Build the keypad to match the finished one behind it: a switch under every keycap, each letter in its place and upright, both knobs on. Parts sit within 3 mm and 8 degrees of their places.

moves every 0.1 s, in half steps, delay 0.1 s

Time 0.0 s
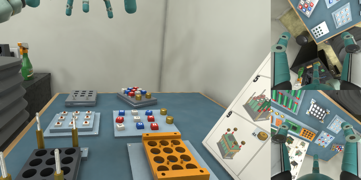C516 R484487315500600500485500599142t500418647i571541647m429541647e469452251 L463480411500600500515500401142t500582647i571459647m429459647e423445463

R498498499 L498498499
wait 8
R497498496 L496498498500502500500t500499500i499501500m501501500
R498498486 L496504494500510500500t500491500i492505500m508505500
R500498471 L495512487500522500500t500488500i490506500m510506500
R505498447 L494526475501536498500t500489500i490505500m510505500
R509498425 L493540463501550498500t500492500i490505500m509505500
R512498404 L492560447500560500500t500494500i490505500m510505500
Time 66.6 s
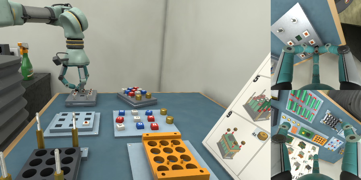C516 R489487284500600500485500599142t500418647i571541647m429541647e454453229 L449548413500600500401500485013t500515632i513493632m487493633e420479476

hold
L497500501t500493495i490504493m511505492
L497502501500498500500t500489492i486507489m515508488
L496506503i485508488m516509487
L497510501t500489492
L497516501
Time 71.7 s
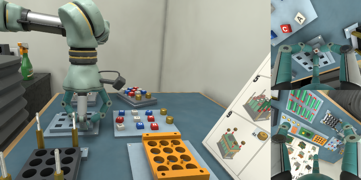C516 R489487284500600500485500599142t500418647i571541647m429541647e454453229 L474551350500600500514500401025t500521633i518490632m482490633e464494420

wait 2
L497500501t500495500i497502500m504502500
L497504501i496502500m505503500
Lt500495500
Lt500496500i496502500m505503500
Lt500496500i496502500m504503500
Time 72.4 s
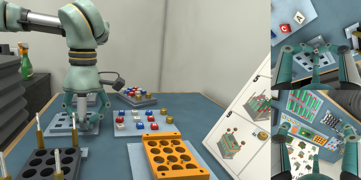C516 R489487284500600500485500599142t500418647i571541647m429541647e454453229 L474552350500600499515499401014t500515633i514492632m487493633e463495420

Lt500502500i496502500m504502500
L499500502t500499498i498501498m502501498
L499498502t500497497i495503496m505503496
L499490502t500494497i492504494m508504494
L498478504t500494497
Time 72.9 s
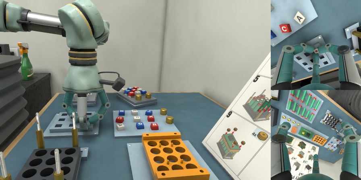C516 R489487284500600500485500599142t500418647i571541647m429541647e454453229 L474552350500600500515500401014t500515632i513493632m488493633e464495420

L497462507
L492452516
L484452539
L475462566500498500500
L465474603
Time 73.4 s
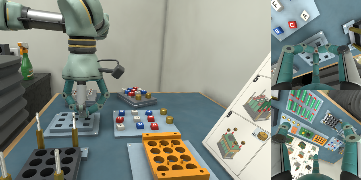C516 R489487284500600500485500599142t500418647i571541647m429541647e454453229 L473545354500600499515499401013t500515632i513493633m488493633e463490422

L455484632
L448490652e427494640
L444494660e409496650
L445498653e400498641
L448500642e397498624
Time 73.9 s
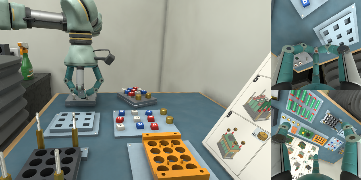C516 R489487284500600500485500599142t500418647i571541647m429541647e454453229 L465542380500600499515499401013t500515632i513493633m488493633e452488446

L457506619
L466510595
L476520564
L485524537
L491524518502500501500
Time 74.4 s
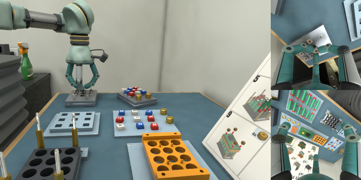C516 R488486284500600500485500599142t500418647i571541647m429541647e454453229 L457544401500600499515499401013t500515632i513493633m488493633e434488466

L497518505
L499510502
hold
L497502501
L497500501
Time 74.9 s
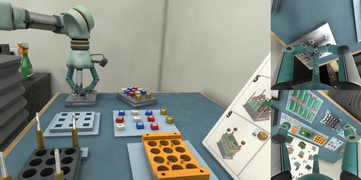C516 R489487284500600500485500599142t500418647i571541647m429541647e454453229 L457548402500600500515500401013t500515632i513493633m488493633e432490468

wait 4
L498498499
L499498497
hold
hold
hold
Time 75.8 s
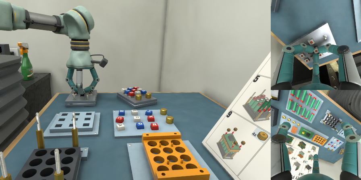C516 R489487284500600500485500599142t500418647i571541647m429541647e454453229 L457548402500600500515500401013t500515632i513493633m488493633e433490467

Lt500493495i490505494m510505493
L497500501t500489492i485507489m515508488
L497506501t500488492m516508488
L497510501i484508488
L497516501m516509487
L498518499
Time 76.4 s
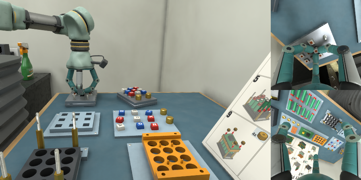C516 R489487284500600500485500599142t500418647i571541647m429541647e454453229 L457549402500600500515500401013t500514632i513492633m488492633e432491468

L498516499
L498514499
L498514499500502500500
hold
L498506499
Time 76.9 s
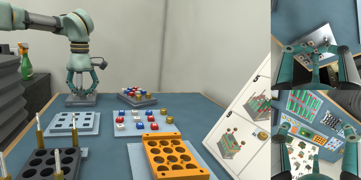C516 R488486284500600500485500599142t500418647i571541647m429541647e454453229 L457550402500600500515500401013t500514632i513492633m488492632e432491467

L498500499
hold
hold
L498500499
hold
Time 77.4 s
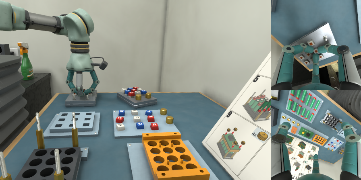C516 R489487284500600500485500599142t500418647i571541647m429541647e454453229 L457550402500600500515500401013t500514632i513492633m488492633e433491467

hold
L498506499
L498512499
L498516499
L498518499
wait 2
L497508501
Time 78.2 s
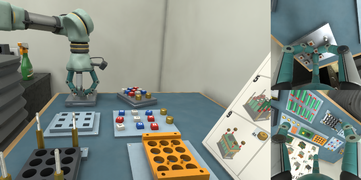C516 R488486284500600500485500599142t500418647i571541647m429541647e454453229 L457550402500600500515500401013t500514632i513492632m488492632e433491467

L497500501
L497498501
hold
hold
hold
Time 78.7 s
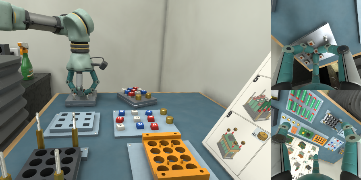C516 R489487284500600500485500599142t500418647i571541647m429541647e454453229 L457550402500600500515500401013t500514632i513492633m488492632e433491467

L498498499t500494496i492505494m509505494
L498494499t500500499i499500500m501500500
L498486499t500502500i501499500m499499500
L498480499t500503500i503498500m497499500
L499478497t500504501m496498500
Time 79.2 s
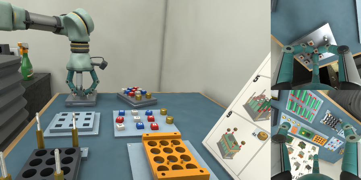C516 R489486284500600500485500599142t500418647i571541647m429541647e454453229 L457550402500600500515500401014t500514632i513492633m488492633e433491467

L501480498
Lt500502500i501500500
L501492498t500501500
hold
hold
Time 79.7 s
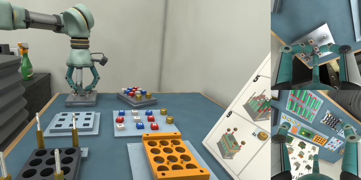C516 R489486284500600500485500599142t500418647i571541647m429541647e454453229 L457547402500600500515500401021t500519632i516490633m484490633e433489467

hold
Lt500496500i496502500m504503500
Lt500495500i496503500
Lt500495500i496503500m505503500
Lt500496500i495503500m505503500
Lt500496500i495503500m505503500
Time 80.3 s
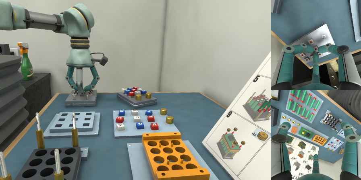C516 R489486284500600500485500599142t500418647i571541647m429541647e454453229 L458546401500600500515500401013t500514632i513493633m487493633e433489467

Lt500496500i495503500m505503500
Lt500496500i495503499m505503499
Lt500495500i495503499m505503499
Lt500495500
Lt500498499i497501498m503502498
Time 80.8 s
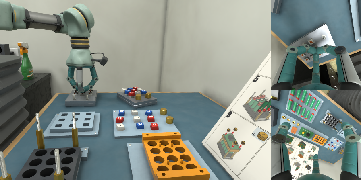C516 R489487284500600500485500599142t500418647i571541647m429541647e454453229 L458546401500600500515500401000t500509633i507496633m493496633e433489467

L497500501t500494495i491505493m509505493
L497502501t500489491i485509487m516509486
L497506501t500486489i481511482m519511482
L497508501i482510483
L497510501
L497508501
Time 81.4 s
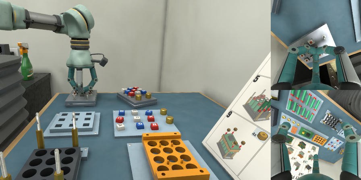C516 R489486284500600500485500599142t500418647i571541647m429541647e454453229 L457547401500600500515500401000t500506632i506497633m495497633e433489467

L497506501i482510484
L497506501
L497504501
L497500501
L497496501
L497494501
hold
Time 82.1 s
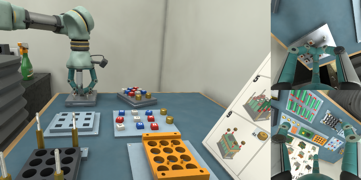C516 R489487284500600500485500599142t500418647i571541647m429541647e454453229 L457548401500600500515500401000t500506632i506497632m495497633e433490467

hold
hold
hold
L498490499m518510484
L500482500500498500500t500494494i489506489m511506489
L507474494500492500500t500505499i502499497m498499497
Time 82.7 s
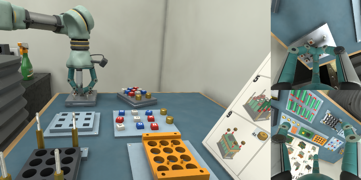C516 R489487284500600500485500599142t500418647i571541647m429541647e454453229 L457547402500600500515500401000t500506632i506497632m495497633e433489467

L515472487500482500500t500513502i511493500m489493500
L533476472500464500500t500513503i512493501m488493501
L551482458500446500500t500509501
L576490438500426500500
L595494421500414500500t500501499
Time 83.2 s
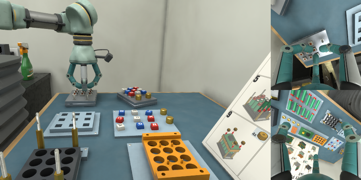C516 R488486284500600500485500599142t500418647i571541647m429541647e454453229 L462543398500600500530500405022t500520633i516491632m484491633e437488464

L611494406500404500500
L620494400501396498500
L624496397501394498500e580528374
L623500399501394498500e570528371
L613504407499398497500
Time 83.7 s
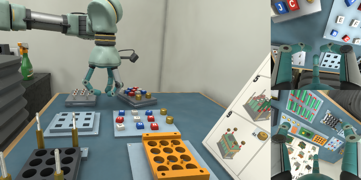C516 R489487284500600500485500599142t500418647i571541647m429541647e454453229 L483543381499600500581501442025t500521632i518490633m482490633e454491444

L601510417499404497500
L580520434499416497500
L561530451501430498500
L536534471501452498500e512520451
L518534486501472498500e507514472
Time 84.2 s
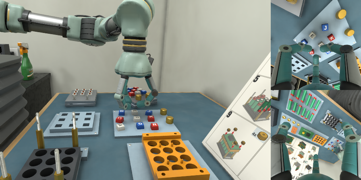C516 R489487284500600500485500599142t500418647i571541647m429541647e454453229 L503545365499600500600501501025t500521632i518490633m482490633e463496422

L506524496499486497500
L501514498
L498508499
hold
hold
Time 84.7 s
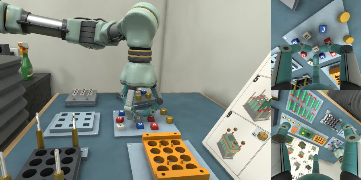C516 R489486284500600500485500599142t500418647i571541647m429541647e454453229 L506551363500600500599500515025t500521632i518490633m482490633e463498419

hold
hold
hold
L496498503
hold
hold
L496498503
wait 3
L497500501t500495500i496502500m504502500
L497504501m505503500
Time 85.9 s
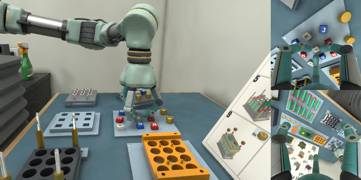C516 R489487284500600500485500599142t500418647i571541647m429541647e454453229 L505551363500600500599500515025t500521632i518490633m482490633e463499419

Lt500495500i496502500
Lt500496500i495502500m505503499
Lt500496500i496502500m505503500
Lt500501500i499501499m502501499
Lt500499497i496502496m504503496
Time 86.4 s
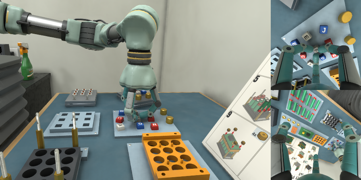C516 R489487284500600500485500599142t500418647i571541647m429541647e454453229 L505552363500600500599500515014t500515633i514492634m487493634e463499419

L497498501t500497497i494503495m506503495
L498490504t500498498i496502497m504502497
L496478503
L491462509
L482450516
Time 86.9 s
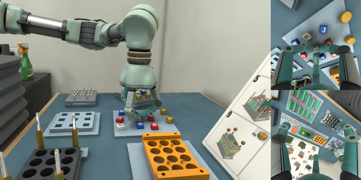C516 R489487284500600500485500599142t500418647i571541647m429541647e454453229 L505550363500600500599500515015t500516632i514493633m487493633e463498420

L461448535
L439454555i495502497m505502497
L411466580t500497498
L387478599
L372490612
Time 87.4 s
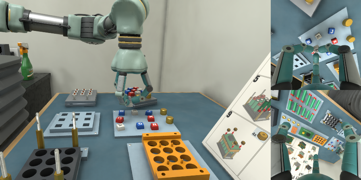C516 R489487284500600500485500599142t500418647i571541647m429541647e454453229 L498543370501600500599499515015t500516632i514493633m487493633e460494429

L365496617t500496498i494503496m506503496e418518631
L363500621e406518628
L363500621e395516623
L368500615
L378500604501498503500
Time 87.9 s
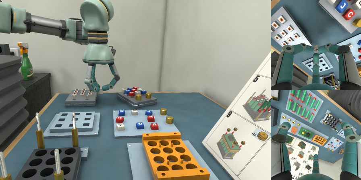C516 R489487284500600500485500599142t500418647i571541647m429541647e454453229 L472542392501600500599499515015t500516632i514493633m487493633e444496456

L395502590
L411504575
L433504557
L452506541
L470506526
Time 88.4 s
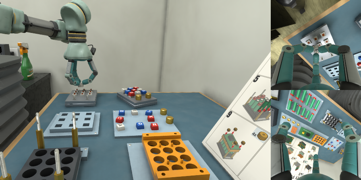C516 R488486284500600500485500599142t500418647i571541647m429541647e454453229 L452542410500600500599500516015t500516632i514493633m487493633e424497473

L482506514
L491504505
L495504502
L497502501
hold
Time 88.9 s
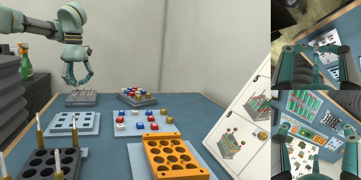C516 R489487284500600500485500599142t500418647i571541647m429541647e454453229 L448544413500600500599500515015t500516632i514493633m487493633e419497476

hold
hold
hold
hold
L499498497
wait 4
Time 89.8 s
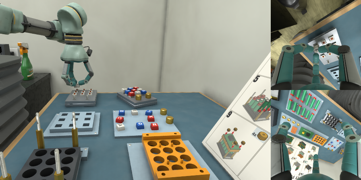C516 R489486284500600500485500599142t500418647i571541647m429541647e454453229 L448544413500600500599500516015t500516632i514493633m487493633e419497476

L497502496500502500500t500495497i492504495m508504495
L497508496t500494497m508504494
L497512496
L496514498i492505494
L498512499
L498512499
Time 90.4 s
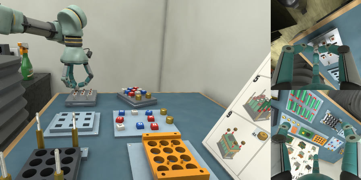C516 R489486284500600500485500599142t500418647i571541647m429541647e454453229 L448546413500600500599500515015t500515633i514493632m487493633e419498475

hold
L496508498500502500500
hold
hold
L496502498
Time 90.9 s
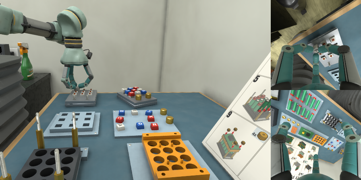C516 R488486284500600500485500599142t500418647i571541647m429541647e454453229 L448547413500600500599500514015t500516632i514492632m487493633e419499476

L496498498
hold
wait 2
L497496496t500497498i496503498m504502497
L497494496t500500499i499500500m501500500
L499486497t500502500i501499500m499499500
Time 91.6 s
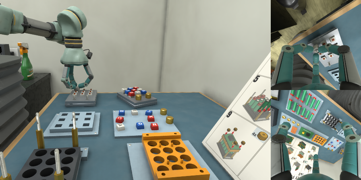C516 R489486285500600500485500599142t500418647i571541647m429541647e454453229 L448547413500600500599500514015t500516632i514493632m487493633e419499476

L503480495500502500500t500503500i502498500m497498500
L519478487500506500500t500504500i504498499m495498500
L539480474500512500500t500503500i503499500m495497500
L568486459500518500500i502499500m497498500
L592488446500522500500
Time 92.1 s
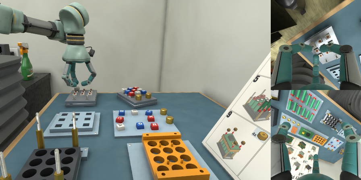C516 R488486284500600500485500599142t500418647i571541647m429541647e454453229 L453544410500600500600500509024t500520632i518491632m483490632e425497472

L617492431500526500500
L635492420501528498500
L648494413501532498500
L654496409499534497500
L654498409499534497500
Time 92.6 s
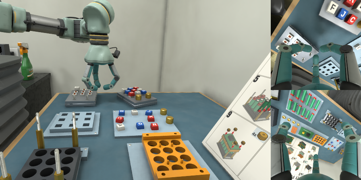C516 R489487284500600500485500599142t500418647i571541647m429541647e454453229 L477543396499600500600501492025t500520632i518490632m482490632e441494459

L652498413499532497500
L641502418499532497500
L628506426499530497500e567490372
L607516438499526497500
L585524452499522497500
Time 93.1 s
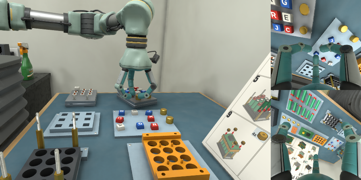C516 R489487284500600500485500599142t500418647i571541647m429541647e454453229 L505544380499600500595501470025t500520632i518490632m482490632e458490435

L555532468499516497500
L530534483
L512530494
L502520501501502498500
L497512501
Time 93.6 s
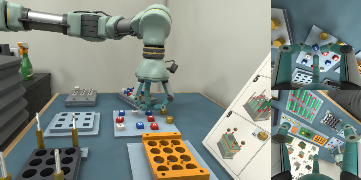C516 R489487284500600500485500599142t500418647i571541647m429541647e454453229 L515550374500600500592500462025t500520632i518490632m482490632e463492422

hold
hold
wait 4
L496498503
L496496505
hold
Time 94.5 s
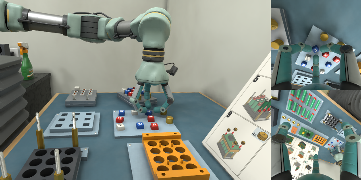C516 R489487284500600500485500599142t500418647i571541647m429541647e454453229 L515551374500600500592500461025t500520632i518490632m482490632e463493422

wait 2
L499498502
hold
L497500501t500495500i496502500m504502500
L497504501
L495506502t500495500i496502500m504502500
